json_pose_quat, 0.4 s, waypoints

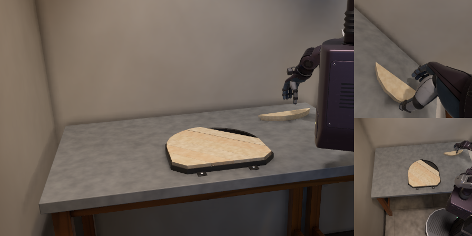R 260 -640 84, 5 5 -100, 58 -81 -1, 63, tips 12 1 104, 17 77 105, 3 77 105, -11 78 102, -23 79 90. Base. Camera 78 899 527, 38 -87 -32, -92 -39 -5
{"arm": {"position": [0.260, -0.640, 0.084], "rotation": [0.014, -0.951, -0.307, -0.030], "gripper": 0.063, "thumb": [0.012, 0.001, 0.104], "index": [0.017, 0.077, 0.105], "middle": [0.003, 0.077, 0.105], "ring": [-0.011, 0.078, 0.102], "little": [-0.023, 0.079, 0.090]}, "base": [0.000, 0.000, 0.000]}

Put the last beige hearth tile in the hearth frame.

{"arm": {"position": [0.267, -0.646, 0.063], "rotation": [0.011, -0.945, -0.325, -0.032], "gripper": 0.064, "middle": [0.004, 0.077, 0.105], "little": [-0.023, 0.079, 0.091]}}
